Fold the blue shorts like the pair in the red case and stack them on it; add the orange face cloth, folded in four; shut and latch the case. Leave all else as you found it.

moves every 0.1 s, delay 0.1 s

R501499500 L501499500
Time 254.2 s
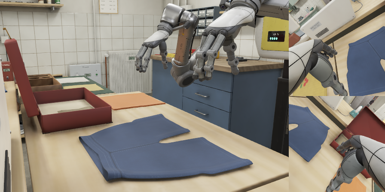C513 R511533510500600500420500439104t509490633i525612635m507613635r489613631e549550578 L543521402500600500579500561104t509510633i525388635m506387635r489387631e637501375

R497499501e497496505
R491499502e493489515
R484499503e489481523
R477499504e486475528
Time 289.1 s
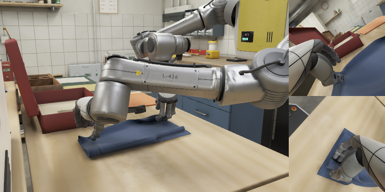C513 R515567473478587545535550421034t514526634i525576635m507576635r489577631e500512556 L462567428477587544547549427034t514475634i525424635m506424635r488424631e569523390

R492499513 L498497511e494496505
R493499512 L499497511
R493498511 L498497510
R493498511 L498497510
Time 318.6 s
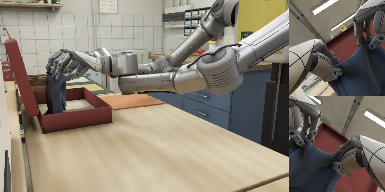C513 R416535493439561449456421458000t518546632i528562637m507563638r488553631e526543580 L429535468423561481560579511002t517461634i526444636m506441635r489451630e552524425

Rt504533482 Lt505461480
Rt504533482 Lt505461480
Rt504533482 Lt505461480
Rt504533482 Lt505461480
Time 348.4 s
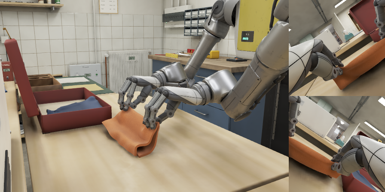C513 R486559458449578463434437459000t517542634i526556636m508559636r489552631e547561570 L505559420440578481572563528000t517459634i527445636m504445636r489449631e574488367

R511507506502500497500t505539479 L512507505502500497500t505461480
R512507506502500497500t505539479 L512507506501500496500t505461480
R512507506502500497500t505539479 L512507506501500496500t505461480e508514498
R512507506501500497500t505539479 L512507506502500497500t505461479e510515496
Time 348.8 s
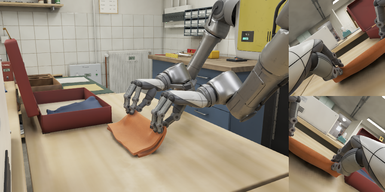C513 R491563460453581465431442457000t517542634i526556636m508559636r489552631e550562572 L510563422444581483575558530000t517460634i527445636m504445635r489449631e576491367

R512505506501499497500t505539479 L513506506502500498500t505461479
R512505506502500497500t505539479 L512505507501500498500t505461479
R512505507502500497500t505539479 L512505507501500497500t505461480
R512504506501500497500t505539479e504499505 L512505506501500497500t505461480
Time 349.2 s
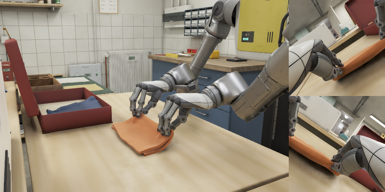C513 R496566463457584467428446456000t517542634i526556636m508559636r489552631e553563574 L515566425447584485578555531000t517460634i527445636m504445635r489449631e578497366

R511503505501500498500t505539479e503499505 L511503505501500498500t505461480
R508503504501500499500t505539479e502500503 L508503504501500498500t505461479
R506502503501500499500t505539479 L506502503t505461479
R504501502t505539479 L504501502t505461480
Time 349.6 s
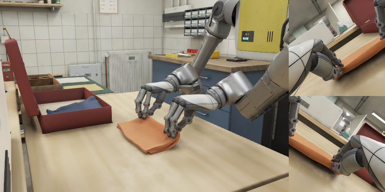C513 R501568465459586468427449455000t517542634i526556636m508559636r489552631e555563576 L519568427450586487580551532000t517460634i527445636m504445635r489449631e579498366

Rt505539479 Lt505461480
Rt505539479 L501499501t505461480
R500499501t505539479 Lt505461479
Rt505539479 Lt505461480
Rt504531485i494481491m497490495r500503501 Lt504469485i494519491m501507495r500496501
Rt500510495i498498498m498501498r500512501 Lt501489495i498500499m502495498r500488501
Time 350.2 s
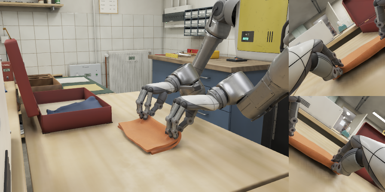C513 R501568466460586469426449455000t517542634i526556636m508559636r489552631e555563576 L520569428451586487580551532000t517460634i527445636m504445635r489449631e579499366

Rt498491499i499512499m499510499r500516500 Lt499507500i499488500m502487500r500484500
Rt498487500i498515500m500512499 Lt498512500i500485499m501485500
Rt497485501i498515499m500511500r500510500 Lt498514501i499485498m501487501r500490500
Rt499492501i499507500m500504501r500506500 Lt499507500i500493499m500495500
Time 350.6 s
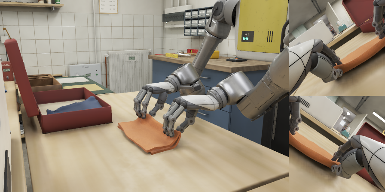C513 R501568466460586469426449455015t516536633i526566636m507568635r489566631e555563576 L520568428451586487580551532014t516464634i525434636m506433635r489434631e579499366

Rt500498500i500501499m500501500 Li500499500
Rt500501500i500498500m500499500 Lt500499500
hold
Li500501500
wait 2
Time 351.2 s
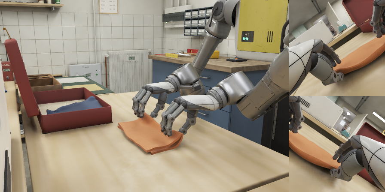C513 R501568466460586469426449455026t515529634i525571635m506572635r489572631e555563576 L520568428451586487580551532026t515471634i525428635m506428635r489428632e579499366

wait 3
R503499501 L503499502
R505498502 L505498503
R508497504499500500500 L508497504
R511497505499500499500 L511497505e499501501
R512496506 L512496506500500499500
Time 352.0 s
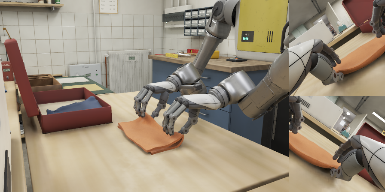C513 R503568466460586468426449455026t515529634i525571635m506572635r489572631e556563577 L522568429451586487580551532026t515470634i525428635m506428635r489428632e580500366

R511496506 L511495506
R511496505501500499500 L511495506501500499500
R510495505 L510495505e506507498
R508496504 L508496504e508509497
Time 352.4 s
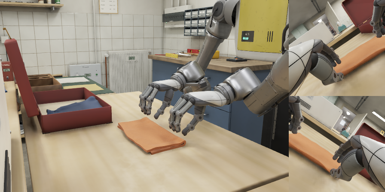C513 R508566469461586468426450455026t515529634i525571635m506572635r489572631e559564578 L527566431452587488581549533026t515470634i525428635m506428635r489428632e580501367

R505497503 L506498503e507509499
Le504505500
R501499501
hold
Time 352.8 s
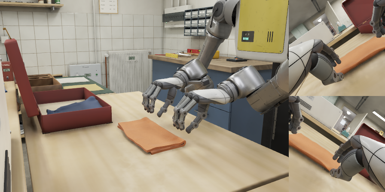C513 R510565470461587469426451455026t515529634i525571635m506572635r489572631e560564579 L529566432452587488581549533026t515470634i525428635m506428635r489428632e583504366

hold
R500495500501498498500t500498500i500502500m500502500r500502500 L501496499
R499490499502496497500t499495500i500506500m500506500r500505500 L501494497500500499500
R498484498504494496500t499492500i500509500m500509500r500508500 L501492494
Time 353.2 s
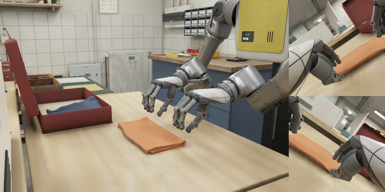C513 R510564470464588469425452453028t515528634i525573635m507573635r489574631e559564579 L529565432452587488581549533026t515470634i525428635m506428635r489428632e583504365

R498482497505493494500t498490500i500510500m500510500r500510500e467487495 L502490492500501499500
R498482496505492494500t498489500i500510500m500510500r500511500 L502489490500501499500
R498485495505490495500t498490500i500509500m500509500r500510500 L502489490500501499500
R498488494505489497500 L502489489500501499500
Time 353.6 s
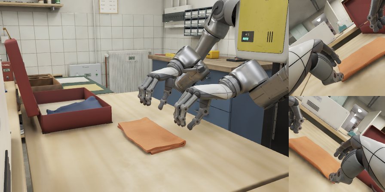C513 R509558468474592472428462442053t513516634i525585635m507586635r489586631e547559577 L529561428454588488582548532026t515470634i525428635m506428635r489428632e586499362

R498492494505488498500i500503500 L502490489500501499500
R499494494505488499500 L503491488500501499500e510482491
R498496494505488499500 L503491488499501498500
R498497493504488498500 L502491488499501498500
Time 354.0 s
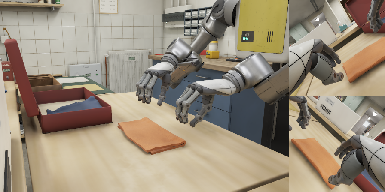C513 R509555465481595475439469427062t512512634i525590635m507590635r489591631e535552577 L530557422455589489583546531026t515470634i525428635m506428635r489428632e590492358

R498497493504488498500 L503493487499501498500
R499497493504488499500 L503494487499502499500
R499497493504488499500 L503494486499501499500
R498497493504488498500 L503494486499501498500e514484493
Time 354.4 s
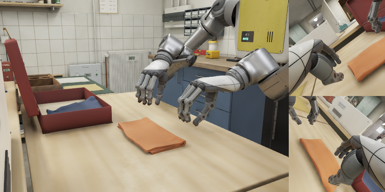C513 R508554462487597479453475415062t512511634i525590635m507590635r489591631e526544577 L531554416457590488585544528026t515470634i525428635m506428635r489428632e596485354

R498497494505488498500 L503495486499501498500e512482494
R498497493505488499500 L503496486499501498500
R498497493504489499500 L504496486499501498500
R498497493504489498500 L504496486499501498500
